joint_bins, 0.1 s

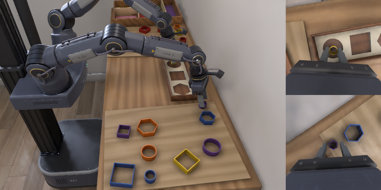R joints 2 67 -8 35 -21 60 27, 737 -301 46, 26 -13 -96, -45 -90 0, 44. L joints -18 61 -4 63 -23 46 14, 660 33 47, 29 -7 -96, -25 -97 0, 29. Torso joints 530. Base. Camera 435 -1019 750, 4 74 -67, 100 -6 -1

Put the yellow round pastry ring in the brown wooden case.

128 128 128 129 128 127 128 103 128 129 128 128 128 127 128 55 128 128 128 128
